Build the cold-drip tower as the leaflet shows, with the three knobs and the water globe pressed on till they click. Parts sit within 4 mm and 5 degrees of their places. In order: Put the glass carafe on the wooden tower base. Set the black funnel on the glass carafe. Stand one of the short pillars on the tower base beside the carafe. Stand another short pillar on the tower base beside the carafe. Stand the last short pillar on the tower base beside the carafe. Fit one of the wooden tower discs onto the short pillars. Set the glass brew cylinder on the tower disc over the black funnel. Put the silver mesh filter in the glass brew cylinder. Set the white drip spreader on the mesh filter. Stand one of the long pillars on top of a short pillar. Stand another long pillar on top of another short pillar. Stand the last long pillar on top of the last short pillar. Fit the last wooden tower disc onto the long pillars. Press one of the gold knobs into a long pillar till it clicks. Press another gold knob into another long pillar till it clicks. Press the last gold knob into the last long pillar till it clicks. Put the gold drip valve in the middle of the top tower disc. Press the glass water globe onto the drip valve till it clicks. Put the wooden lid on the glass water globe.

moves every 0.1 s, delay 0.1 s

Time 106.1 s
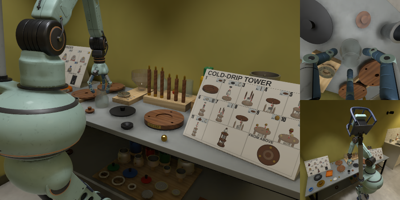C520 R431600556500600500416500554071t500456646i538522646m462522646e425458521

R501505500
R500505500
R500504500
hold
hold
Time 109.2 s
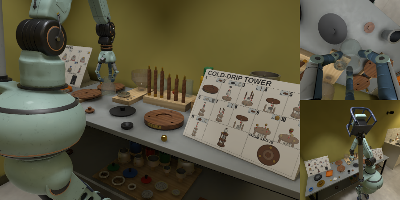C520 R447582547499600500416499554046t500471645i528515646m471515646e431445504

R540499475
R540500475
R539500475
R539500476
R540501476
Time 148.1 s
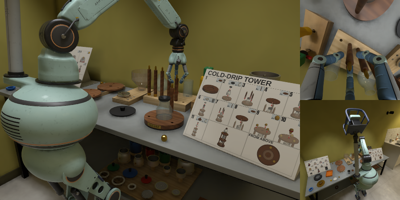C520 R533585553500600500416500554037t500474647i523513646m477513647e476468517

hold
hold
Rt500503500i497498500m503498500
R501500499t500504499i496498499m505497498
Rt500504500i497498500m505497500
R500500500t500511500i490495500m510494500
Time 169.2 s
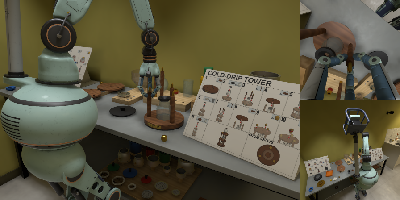C520 R497589506500600500416500554015t500485646i514508645m488508646e463446498

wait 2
Rt500509495i489492494m510494495
Rt500503499i496497499m503498499
Rt500499500i501501500m499501500
Rt500497500i503502500m497502500
Rt500495500i504502500m496502500
Rt500490500i508504500m490505500
Rt500492500i506503500m492504500
Rm494503501
Rt500499501i502501501
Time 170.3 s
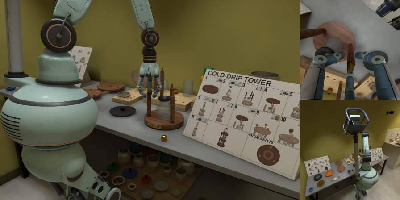C520 R497589506500600500416500554035t500474646i522513646m478513646e463446498

hold
hold
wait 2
R499494500
R499488500
R499481500
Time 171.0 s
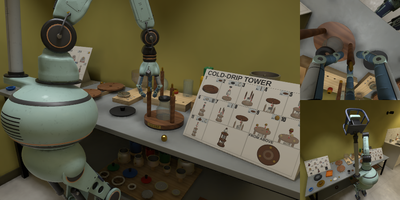C520 R497587506500600500416500554037t500474647i523513647m477513647e462446498

R500475500
R499468502
R496465505
R485472514
R474481523500499501500t500498500i501501500m499501500
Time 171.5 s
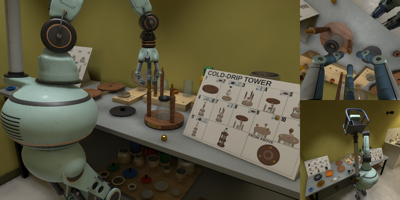C520 R494570509501600500416501554037t500474647i523513647m477513647e446436493

R467491529500498501500
R465499531500497500500t500495500i504502500m496502500
R465503532500496500500t500495500i504502500m496502500
R464504532500495501500i504502500m496502500
R464505532501495501500t500493500i507504500m493504500
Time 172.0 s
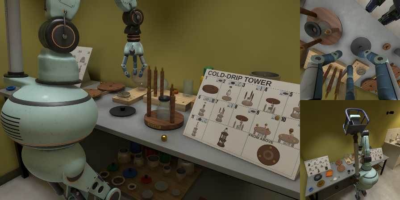C520 R477569523501600499413501550046t500468647i527515647m473515647e438434495

R464505533501495501500t500496500i504503500m496503500
R464504533501495501500t500490500i509505500m491505500
R464504533501494501500t500496500i504502500m496502500
R464504533501494501500t500487500i512507500m488507500
R464505533501494501500t500496500i504502500m496502500
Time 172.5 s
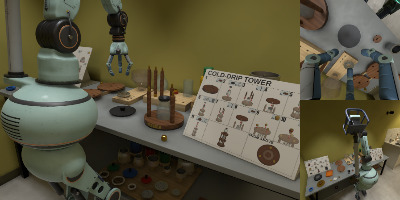C520 R458571541501600499409501541066t500459647i535520647m465520647e433435500

R464506533501494501500t500486500i513507500m487507500
R465506532500493501500t500496499i504502499m496502499
R465506532500493501500t500485499i513508499m487508499
R465506532501494501500t500494500i505503500m495503500
R463506532501494501500t500484500i514508500m486508500
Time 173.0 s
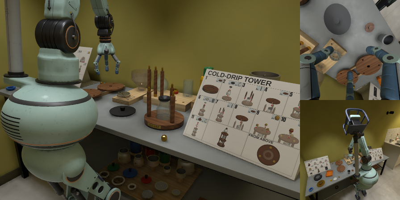C520 R438573558501600499404501530098t500443647i549528647m451528647e429438510

R462505532501494501500t500496500i504502500m496502500
R463504532501494501500t500486500i512507500m488507500
R465503531500495501500t500497500i503502500m497502500
R465504531500495501500t500486499i512507499m488507499
R466506531501496501500t500497499i503502499m497502499
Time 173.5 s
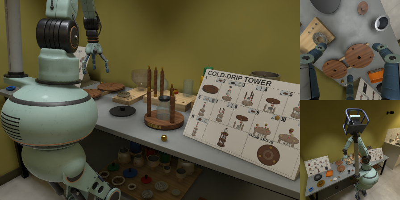C520 R418575575501600499402501519125t500429647i561535647m439535647e422443522

R466507531501496500500t500494500i509505499m491505499
R467508531500496500500t500495500
R472515526i505503500m495503500
R477522520501499501500
R486526511
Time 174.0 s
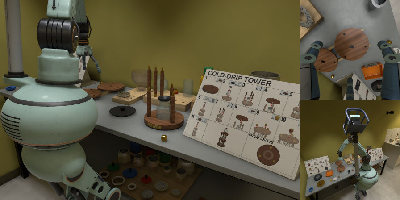C520 R401581591501600499401501513142t500418647i571541646m429541646e413452534

R494528504
R499527501
R500524500
R501520500
R502517500
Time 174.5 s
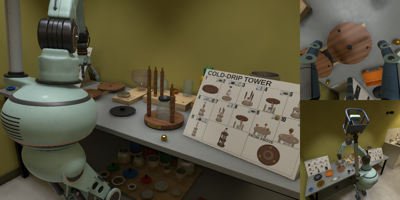C520 R399596593500600500401500513142t500418647i571541647m429541647e410461543

R501514500
R500511499
R500509499
R500507500
R500505500
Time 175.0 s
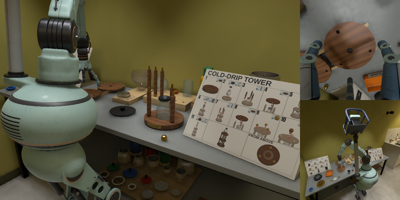C520 R399602593500600500401500513142t500418647i571541647m429541647e410466547

R500504500
R500503500
hold
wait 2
Rt500498499i501501499m499501499
Rt500491496i508504496m492504496
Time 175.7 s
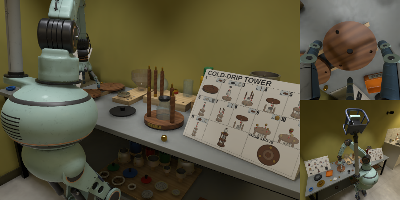C520 R399604593500600500401500513142t500418647i571541647m429541647e410467548

Rt500482488i516509489m484509489
Rt500478484i521512485m479512485
Rt500482485i517510486m483510486
hold
hold
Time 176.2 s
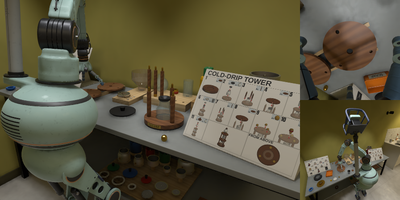C520 R399604593500600500401500513142t500393629i593553631m407553631e410467548

hold
hold
R500502500
R501504500t500501501i499500501m501500501
R501507500t500503502i496498504m504498504
R500509500t500504504i496498503m504498503
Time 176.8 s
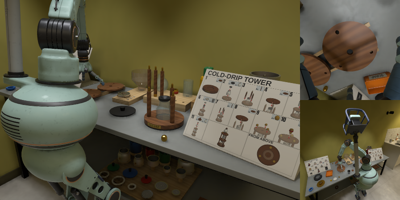C520 R399605593500600500401500513142t500391627i595555629m405555629e410468548

R500511500t500502502i497498503m503498503
R500513500t500504503i498499501m502499501
R500513500t500505503i499499501m501499501
R499512499t500507505i494497504m506497504
R500510499t500501501i500500499m500500499
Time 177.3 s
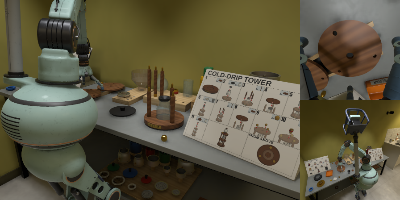C520 R399611593500600500401500513142t500398632i590552633m410552633e410472551

R500509500t500504502i495497503m505497503
R500508500t500498498i501501498m499501498
R500507500
R500506500
R500506500
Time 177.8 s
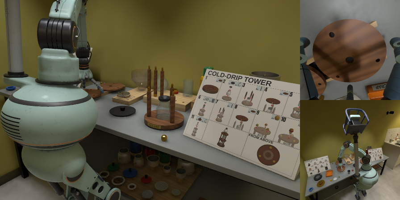C520 R399616592500600500401500513142t500399633i588551634m412551634e409476553

R500506500t500499500
R500505500
R500503500
R500501500
hold
